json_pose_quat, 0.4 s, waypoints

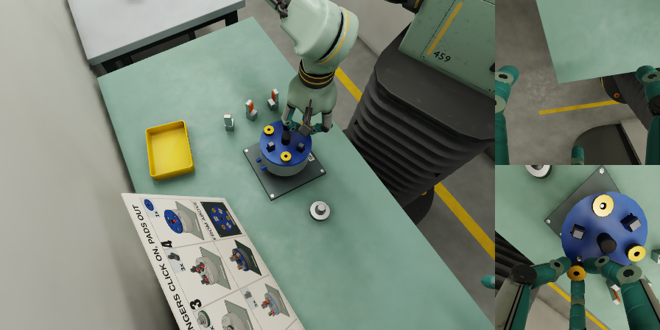R 407 -172 148, 0 0 -100, -1 -100 0, 18, tips 0 -17 147, 14 8 146, -16 9 147. L 487 304 217, 0 0 -100, 0 -100 0, 142, tips 0 82 147, 71 -41 147, -71 -41 147. Base. Camera 731 3 689, -28 -34 -90, -68 73 -6
{"right": {"position": [0.407, -0.172, 0.148], "rotation": [0.001, -1.000, 0.004, 0.001], "gripper": 0.018, "thumb": [0.000, -0.017, 0.147], "index": [0.014, 0.008, 0.146], "middle": [-0.016, 0.009, 0.147]}, "left": {"position": [0.487, 0.304, 0.217], "rotation": [0.001, -1.000, 0.000, 0.001], "gripper": 0.142, "thumb": [0.000, 0.082, 0.147], "index": [0.071, -0.041, 0.147], "middle": [-0.071, -0.041, 0.147]}, "base": [0.000, 0.000, 0.000]}

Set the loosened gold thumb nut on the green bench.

{"right": {"position": [0.403, -0.090, 0.138], "rotation": [0.000, -0.958, 0.287, 0.000], "gripper": 0.003, "thumb": [0.000, -0.007, 0.143], "index": [0.005, 0.003, 0.142], "middle": [-0.005, 0.001, 0.141]}}
